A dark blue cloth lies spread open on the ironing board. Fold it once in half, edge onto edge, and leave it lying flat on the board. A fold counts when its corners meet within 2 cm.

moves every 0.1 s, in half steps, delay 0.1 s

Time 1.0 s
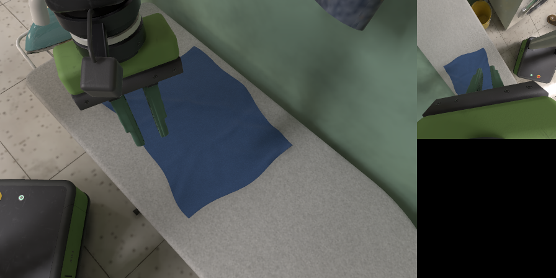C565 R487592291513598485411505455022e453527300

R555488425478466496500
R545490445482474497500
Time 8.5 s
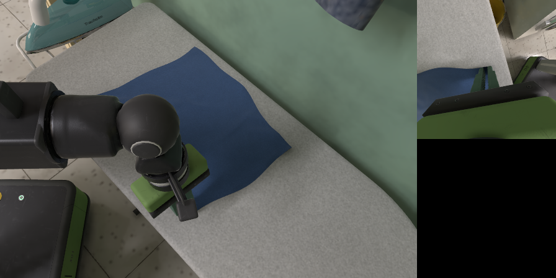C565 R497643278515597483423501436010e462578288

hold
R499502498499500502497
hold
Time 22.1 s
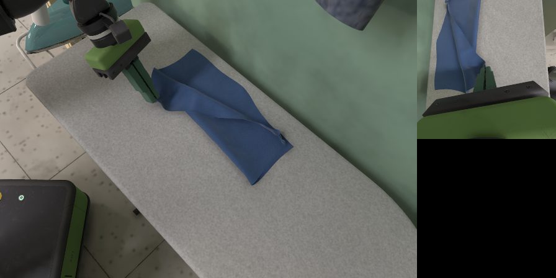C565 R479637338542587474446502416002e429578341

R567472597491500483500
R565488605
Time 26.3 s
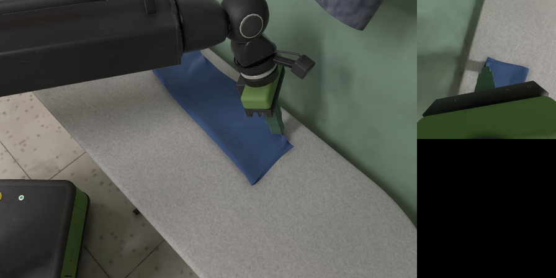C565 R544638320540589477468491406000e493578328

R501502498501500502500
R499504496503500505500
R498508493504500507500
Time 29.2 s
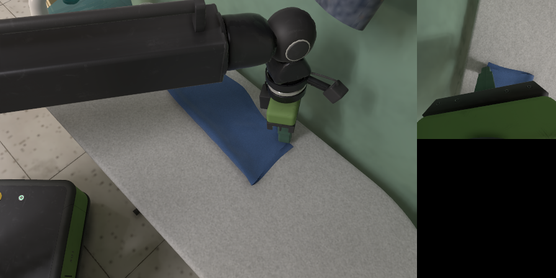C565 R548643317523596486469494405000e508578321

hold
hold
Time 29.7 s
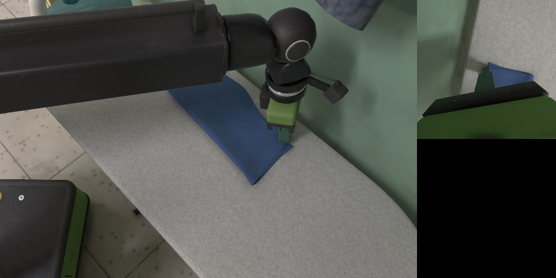C565 R548643317523596487469494405000e508578321

R500494500494500492500
R498486499491500483500
R493478502486500475500
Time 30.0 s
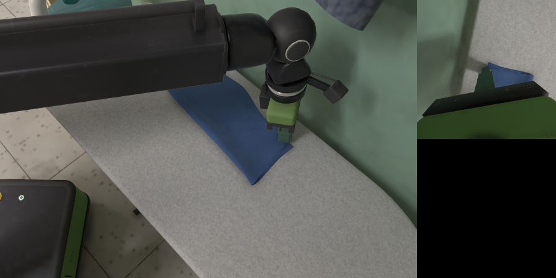C565 R548643317524596486469494405000e508578322

R487472502485500473500
R477468501485500473500
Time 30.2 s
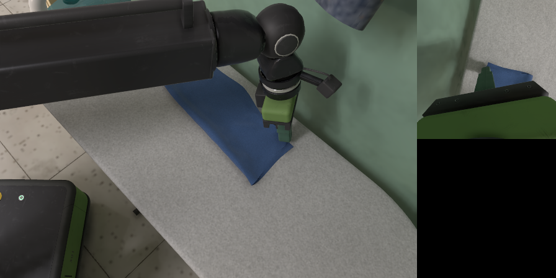C565 R548641317531594482468493405000e503578323

R471468500485500475500
R475476499489500482500
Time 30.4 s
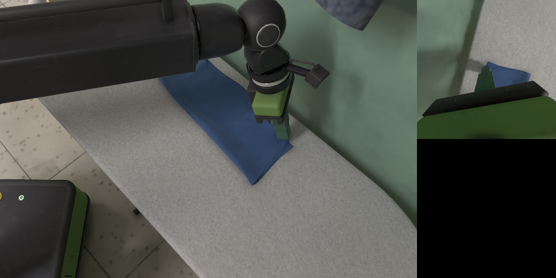C565 R546639318538590478468491406000e497578326

hold
hold
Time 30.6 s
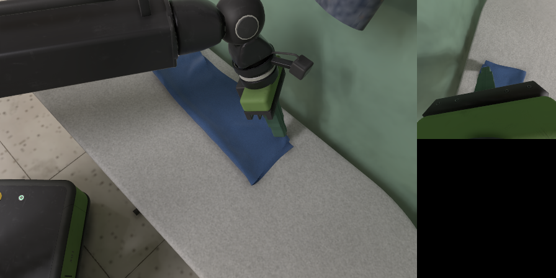C565 R544636318544586475467489406000e490578328

hold
hold
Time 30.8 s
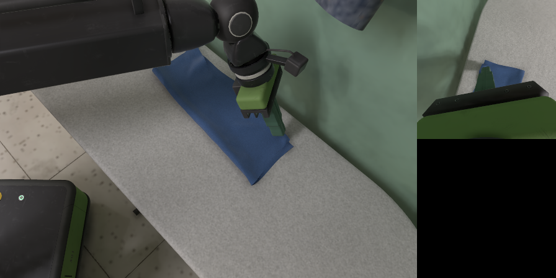C565 R543636317545585474467489406000e489578328

R480480484494500486524
R456458466485500473540
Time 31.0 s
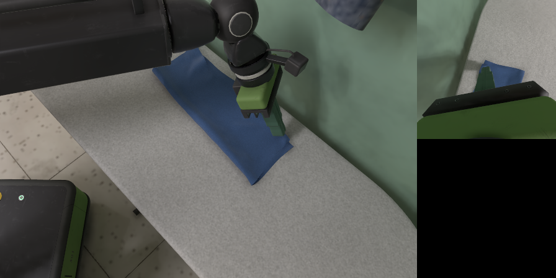C565 R543636317545585474467489406000e489578328

R426446445480500467540
R410446432482500470540
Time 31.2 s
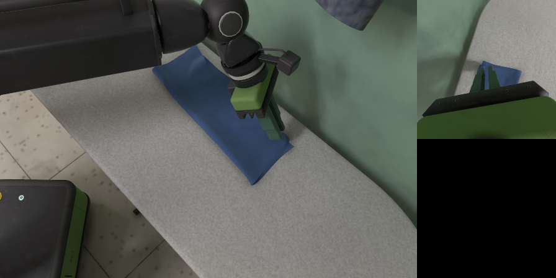C565 R541633315551581471466488407019e483578327

R402454421486500475540
R397462418489500480540
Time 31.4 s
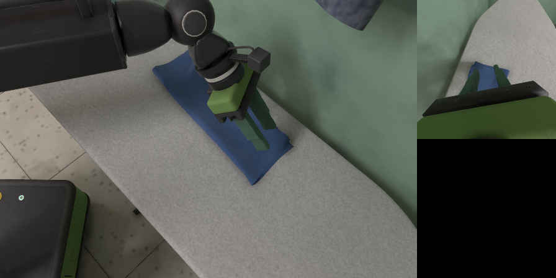C565 R533628310558574467465486407048e471578325

R395468417490500485540
R393476417491500489533
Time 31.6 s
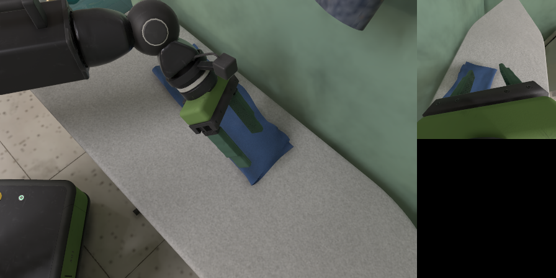C565 R524625302563569465464486408076e458578319

R394484415
R395494417499502498500
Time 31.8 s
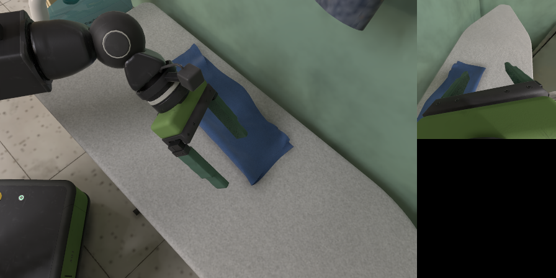C565 R515623295566566463464485408105e447578314

R417506434501502502500
R441516453504502507500
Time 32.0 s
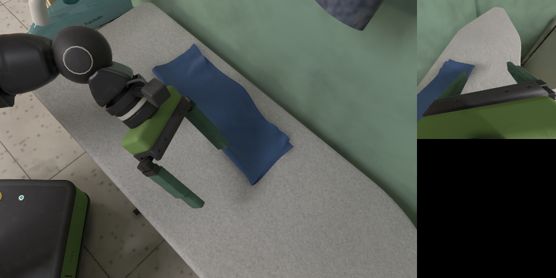C565 R506622288567564463464484408109e437578307

R469516476504500509500
hold
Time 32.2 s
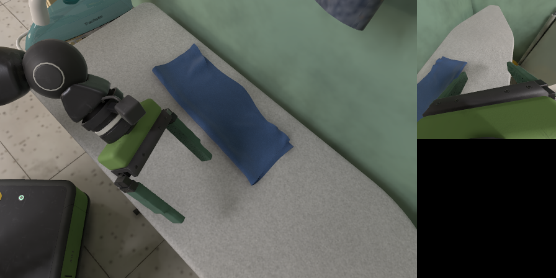C565 R500623283566566463464485408109e431578303

hold
R500502500
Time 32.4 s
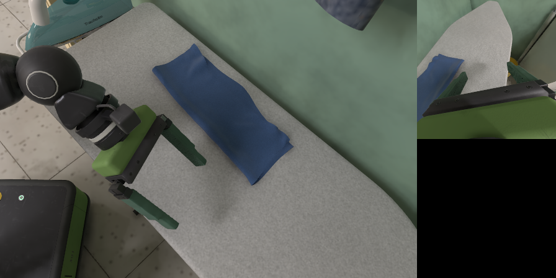C565 R498624282564568464464485408109e431578302

hold
hold
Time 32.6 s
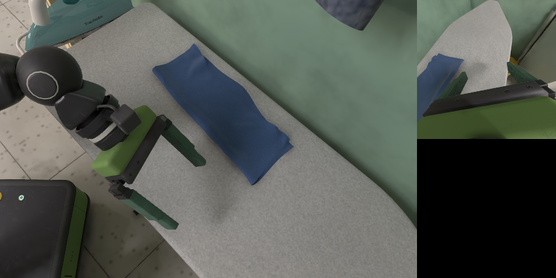C565 R498624282564568464464485408109e431578302

hold
hold
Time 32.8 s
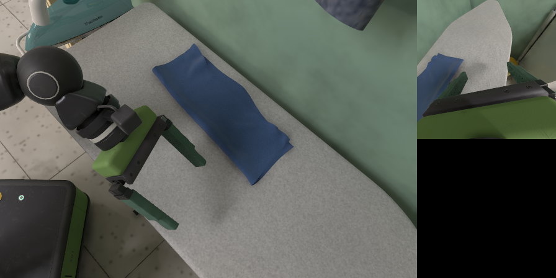C565 R498624282564568464464485408109e431578302

hold
hold
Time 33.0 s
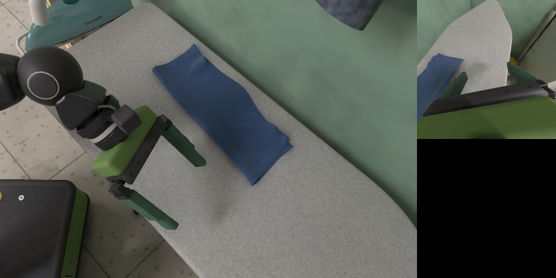C565 R498624282564568464464485408109e431578302

hold
hold
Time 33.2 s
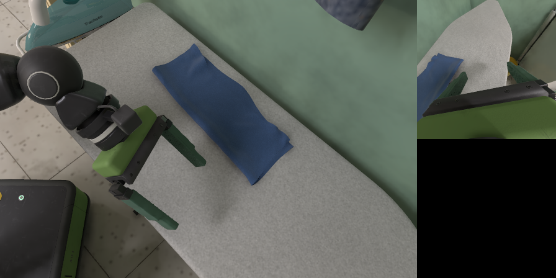C565 R498624282564568464464485408109e431578302

done
